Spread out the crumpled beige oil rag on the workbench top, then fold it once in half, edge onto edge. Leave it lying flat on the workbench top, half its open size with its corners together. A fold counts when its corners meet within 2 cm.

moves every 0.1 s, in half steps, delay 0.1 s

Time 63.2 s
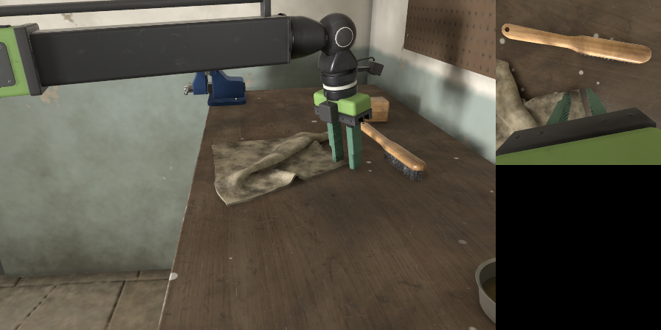C523 R547584448515598510554500416038e513518434

hold
R497498503500500500490
R494498507498500501477
R491498510
R491498510500500500492
R492498512500500500493
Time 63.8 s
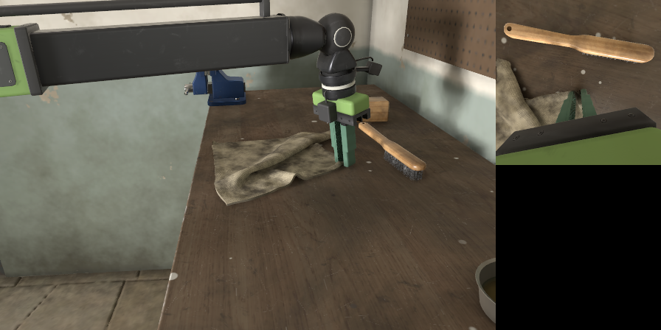C523 R546584449515598509554500416009e512518436

R493498509
R495498509
hold
hold
hold
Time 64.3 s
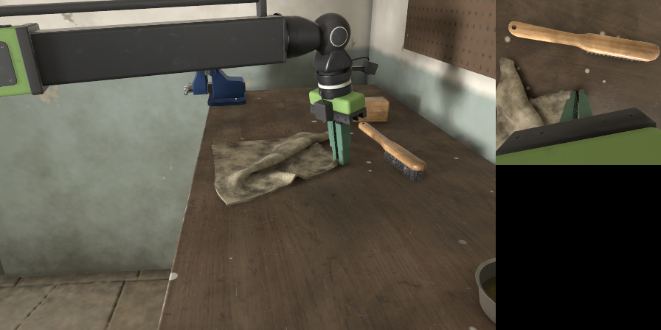C523 R545584451515598509554500416006e512518437

R499492498505500491500
R502486495511502480500
R504474488519504468500
R507462480525506460500
R511450469527510455500
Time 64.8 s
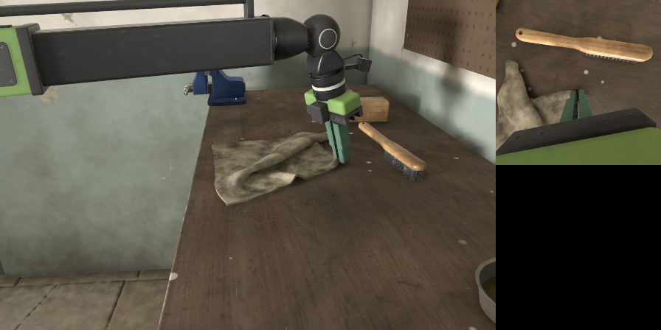C523 R546581449529594517552499415006e502518431

R516440461528512452500
R525432444529516454500
R533430426531520459500
R540446412528524473500
R545468404524526490500
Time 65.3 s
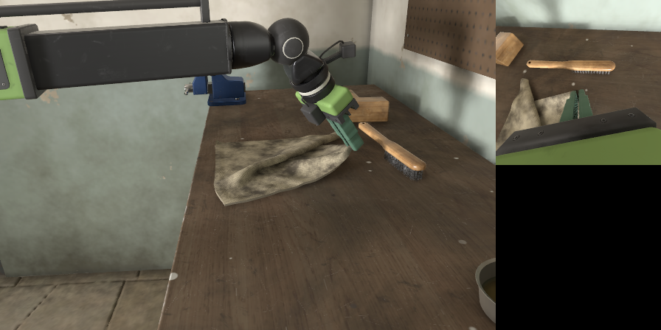C523 R551569438557577529542503409006e488518413

R546502401515526509500
R545530404504526524500
R539550415491526536500
R531556433483522544500
R520552453480516541500
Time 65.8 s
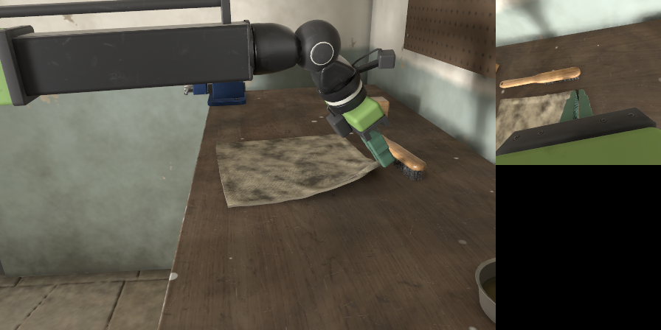C523 R560575420549585520523510403006e503517403

R511540469482512535500
R504526483486506525500
R503514490492504516500
R500506494495502509500
hold
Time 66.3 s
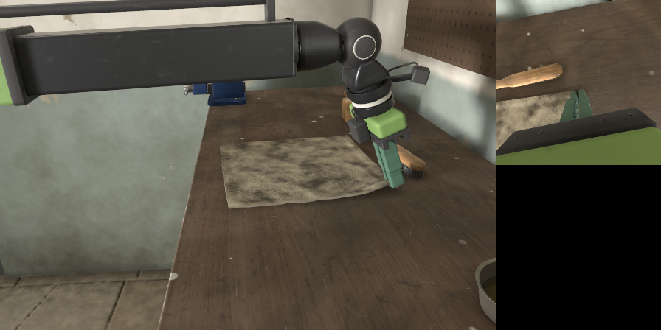C523 R562581416534594510517505402006e514517406

hold
hold
R501498493500500500510
R502498488500500500522
R502498484
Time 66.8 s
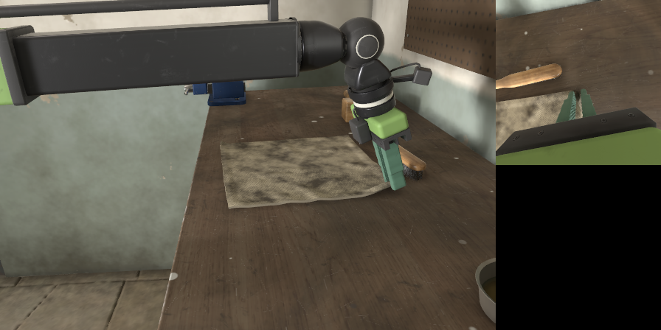C523 R562581415533594510517504402028e515517405

R500496485
R500496489
hold
hold
hold
R499492498
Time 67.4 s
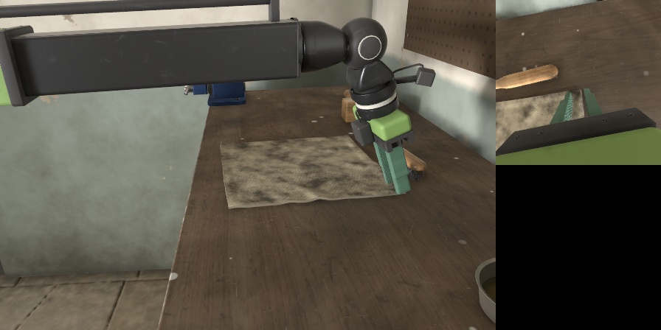C523 R562581413533594510517504402028e515517404

R499480498e500482500
R499460498e500466500
R499444498e497452499
R500436500e497444499
R500440500e501442502
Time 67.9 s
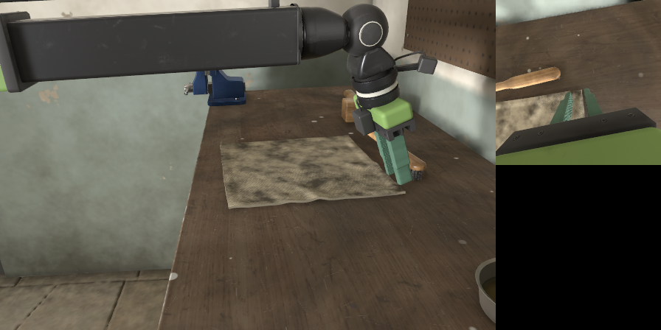C523 R562574413533594510517504402028e515510404

R500454500e501456502
hold
hold
hold
hold
R465500495500500504510
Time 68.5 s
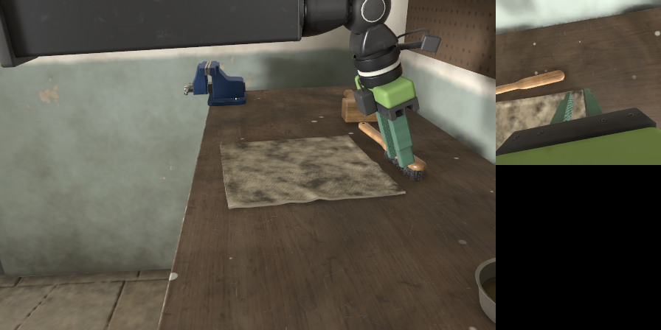C523 R562568413533594510517504402028e515505404

R432504491497500510500
R390508489497502514500
R360510486494504517500
R342510484496504521500
R335510483494504522500
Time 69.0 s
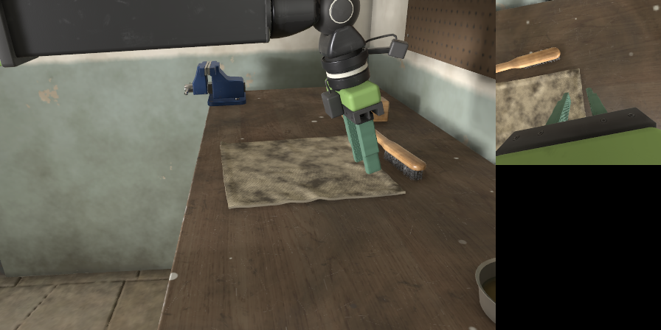C523 R541570412524597507515503401038e500505404

R334510484495504524500
R334508484495504524500
R334506484495504524500
R335504483495504524500
R351502485494504522500
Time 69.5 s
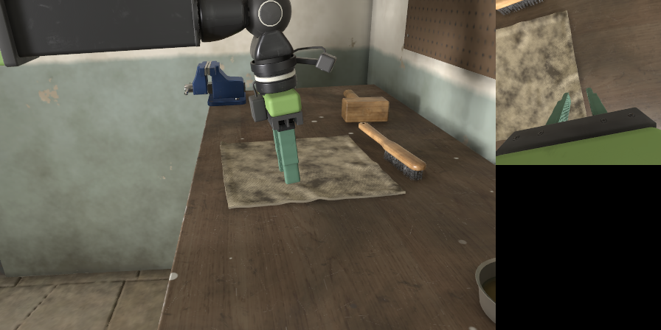C523 R507572409510599503512502401038e475505403

R376500488495504519500
R415498492495502515500
R448498493497502510500
R474498495
R488498496
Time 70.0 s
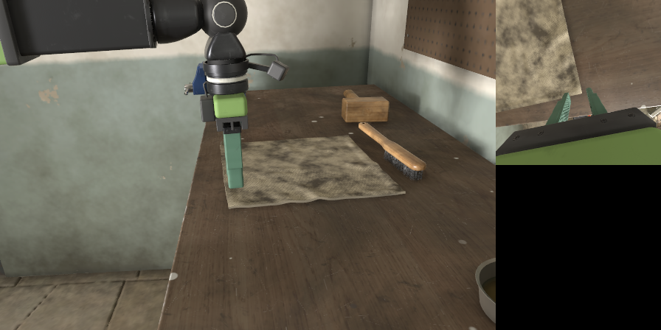C523 R489572407501600500510500400038e464505403

hold
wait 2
R499500498
R499508498e500510500
R499524498e500526500
R499542498e500542500
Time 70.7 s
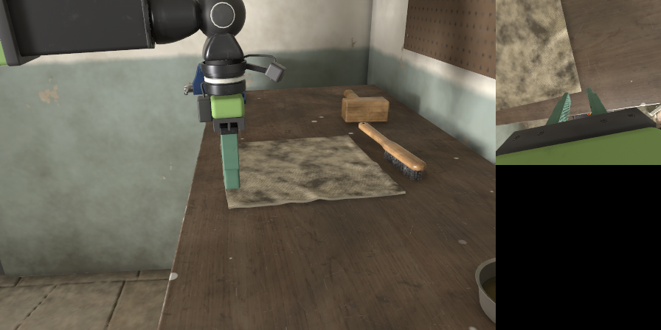C523 R489573407500600500510500400038e464506403

R499554498e500552500
R499556498e500558500
R499546498e500548500
hold
R500510500
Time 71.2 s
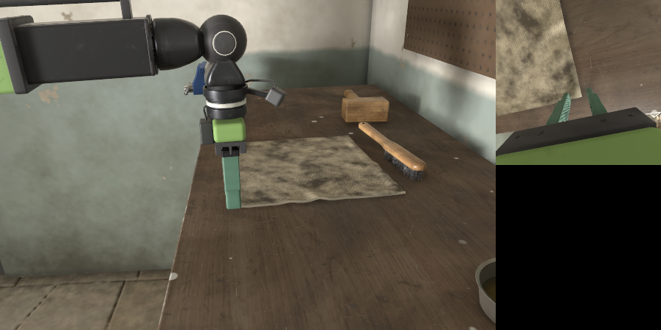C523 R489583407500600500510500400038e464516403

hold
hold
hold
R500498504500500500490
R497498510500500500477
R497498514
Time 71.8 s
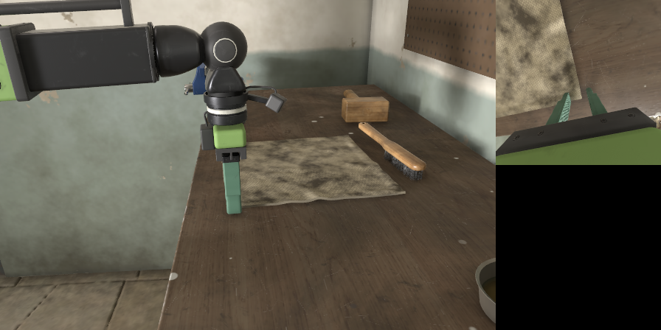C523 R489584408500600500510500400038e464517404

R497498514500500500462
R497498514
R499498513
hold
hold
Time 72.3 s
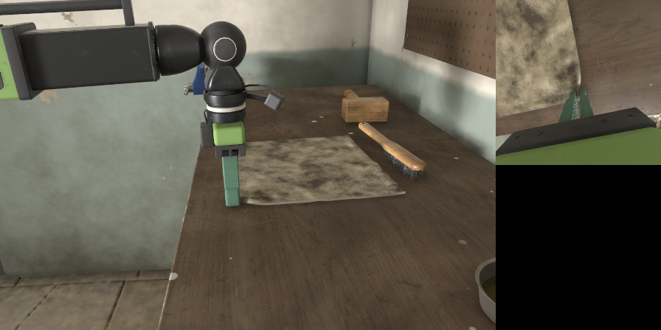C523 R488584411500600500510500400004e464517406

hold
R499498503495500489500
R499496507493500477500
R496490512488500464500
R496480517484500455500
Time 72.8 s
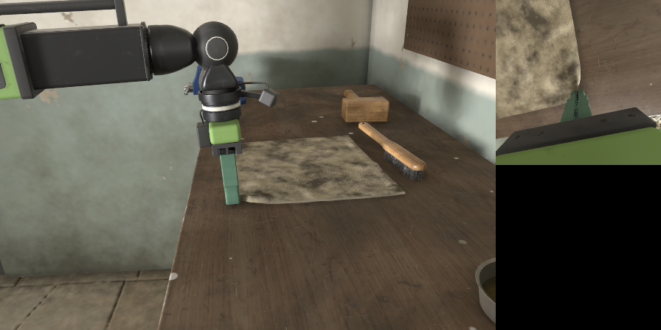C523 R488584412510599497509496401004e457517409

R495470524481500449500
R494458528482500445500
R494446537482500445500
R491436547482500445500
R491426562482500445500
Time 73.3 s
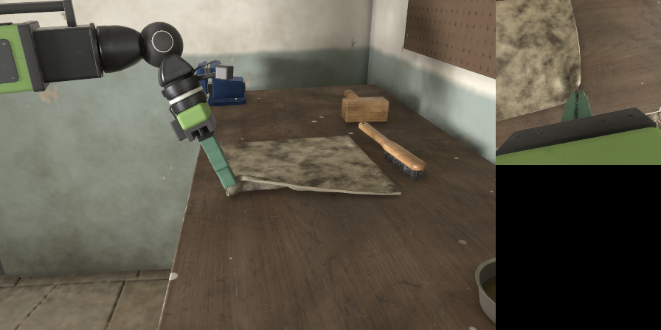C523 R487576418545588484504479402004e433517421

R488418576482500445500
R485420595482500451500
R483426611485500459500
R482448624491500471500
R480472631497500486500
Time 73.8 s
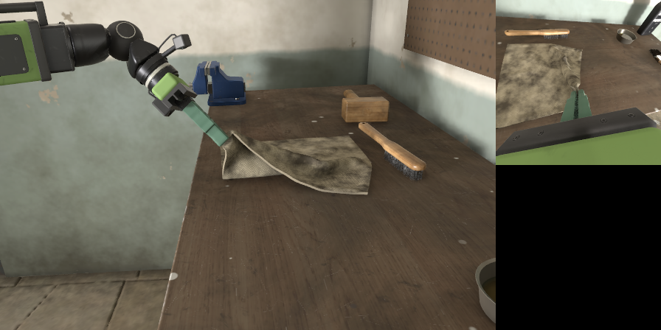C523 R484562438570566474495468405004e416517442

R481500633502500499500
R481522633505500513500
R479544629511500526500
R481560622515500537500
R485562595517500541500
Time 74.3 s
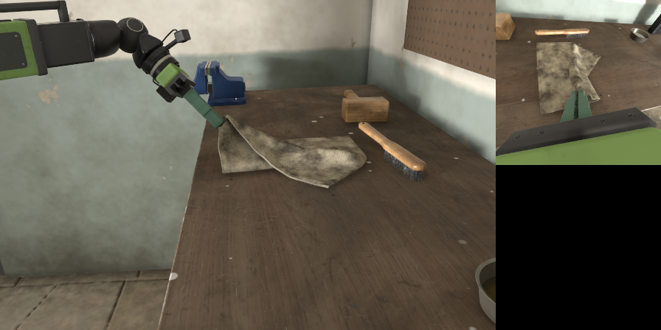C523 R481566466564573477498472404004e419517465

R490556565513500538500
R493538535511500528500
R495524515508500519500
hold
hold
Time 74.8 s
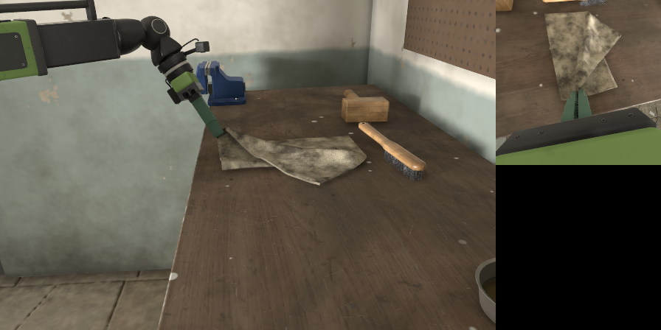C523 R479575474549585482502479402004e427517470

hold
hold
R499510503505500511500
R500522504509500522500
R500524506511500526500
R500520504509500522500
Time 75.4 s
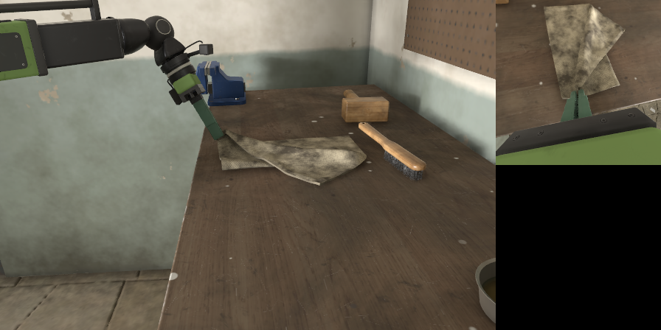C523 R479577475542589485503481402004e433517469

hold
R499504503502498506512
R500500504
R499498509500500500522
R498498512
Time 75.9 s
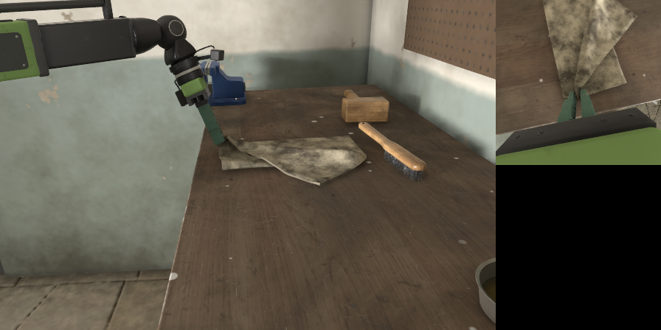C523 R479579476536593488506485401023e436517469

R498498512
R499498507500500500500
hold
R498498501
hold
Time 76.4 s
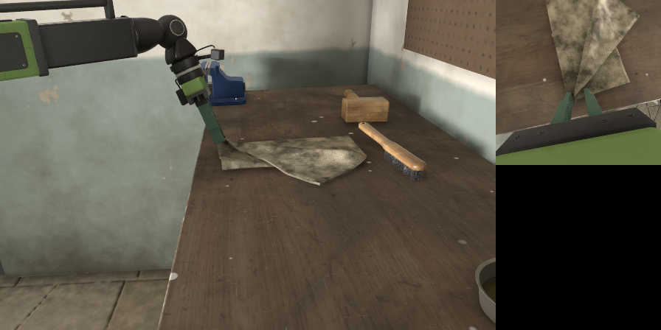C523 R479579478535593487505485401028e436517471

hold
R499492498
R499480498e500482500
R499462498e498466501
R499444498e496452502
R499436498e496444502
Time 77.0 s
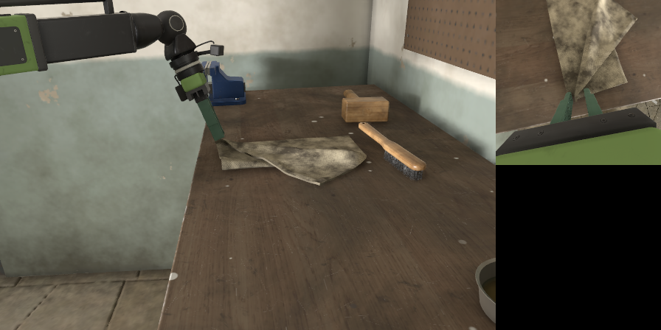C523 R479575478536593487505484401028e436512471

R499438498e500442500
R499450498e502452499
hold
R499486498
hold
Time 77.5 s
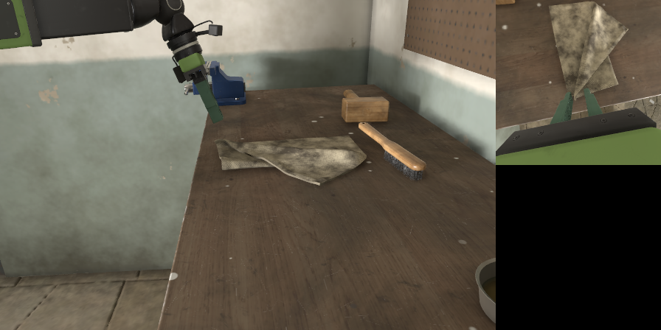C523 R479566478535593487505484401028e436504471

hold
R518500480505508502510
R537504459509518507500
R562508434515532509500
R578510416518540512500
R587510406521546513500
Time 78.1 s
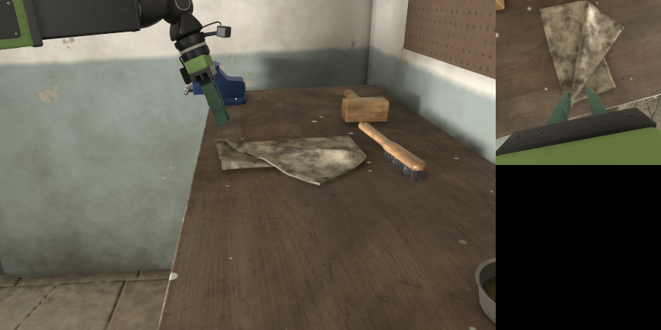C523 R486567471531594489494490401038e447504463

R591510400521546515500
R593508399519548516500
R593506399518548517500
R593504399515548515500
R593504399513548516500
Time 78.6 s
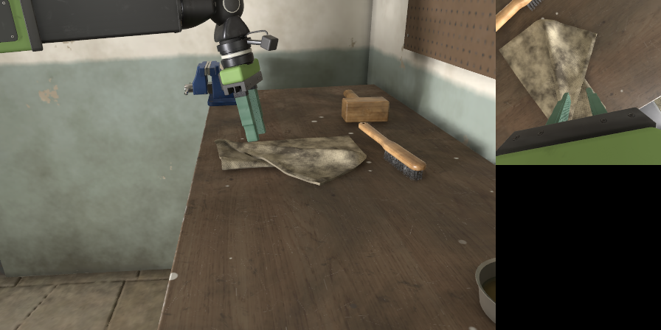C523 R505570451517598494462501408038e473504443

R593504399511550517500
R590502403511548517500
R581500413509544516500
R567498425507536512500
R546498449504526509500
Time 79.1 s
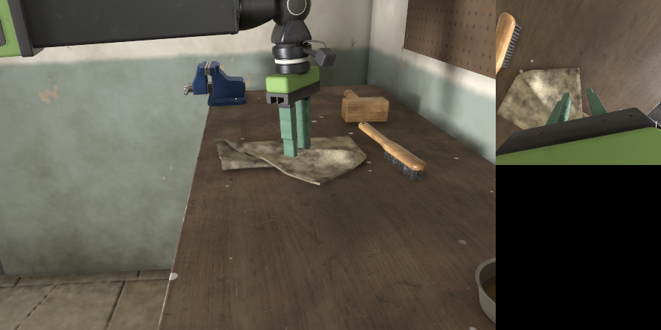C523 R523571432503600499433501426038e498504425

R528498467
R513498484501508502500
hold
hold
R499496498500500500500
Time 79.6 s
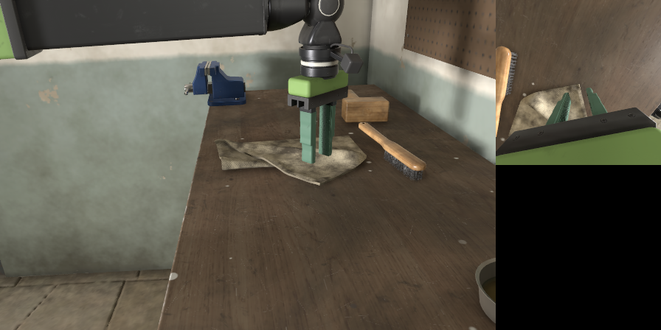C523 R528571426500600500426500433038e504504421

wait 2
R499502498
R499516498e500518500
R499534498e500536500
R499552498e500548500
R500560500e500556500
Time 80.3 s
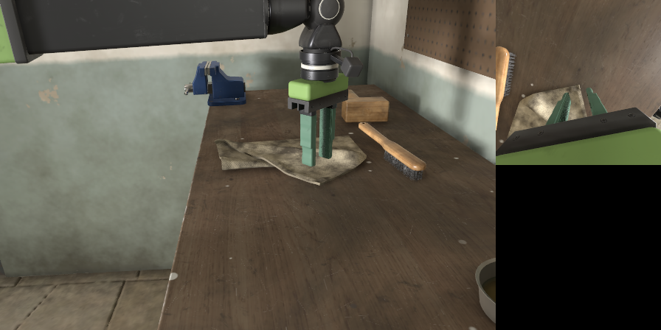C523 R528574426500600500426500433038e504508421

R500556500e500558500
R499544498e500546500
hold
hold
hold
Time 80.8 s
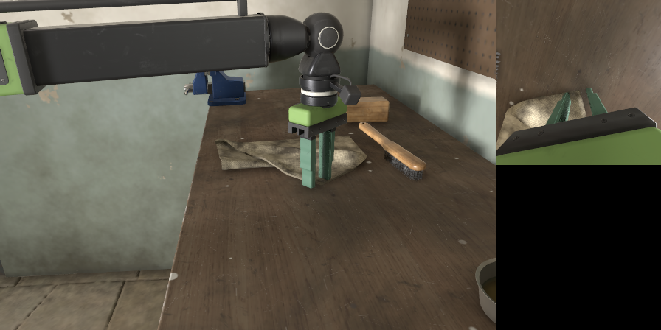C523 R528584426500600500426500433038e504516421

hold
hold
R499500498
hold
hold
R499500498
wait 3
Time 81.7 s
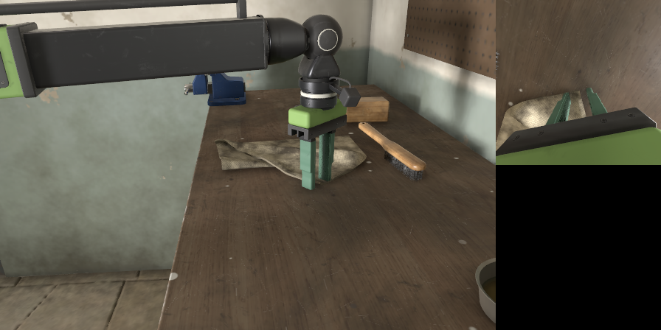C523 R528584426501600501426501433038e503517420

R503498503498500501489
R507498506498500501476
R510498509
R509498507499500503491
R510500509501500502493
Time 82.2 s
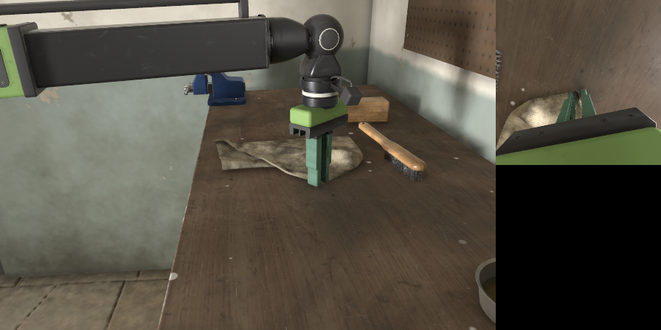C523 R529584428500600500426500433007e505517422

R510500509
hold
hold
hold
hold
R503498503499498487500
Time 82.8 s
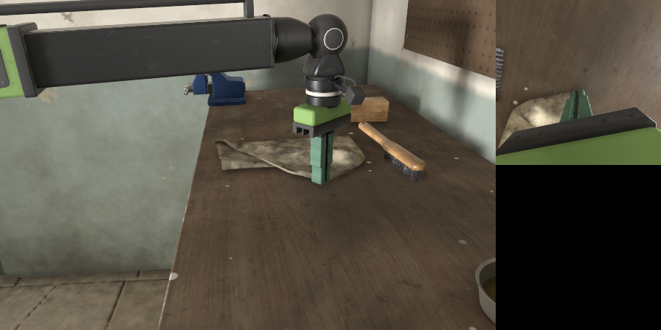C523 R530584428500600500426500433006e506517423

R505496507500498474500
R507490512499494460500
R509480518499492449500
R511466526498488442500
R512452534497486439500
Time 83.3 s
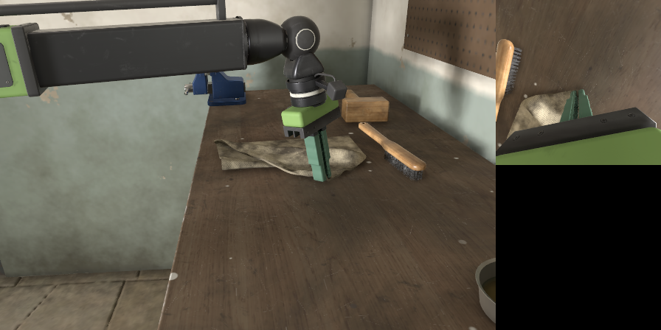C523 R532582431526596500432519430005e490517425

R517440543492482438500
R523430556488478440500
R529420572482470440500
R536416593475464443500
R543428612468460455500
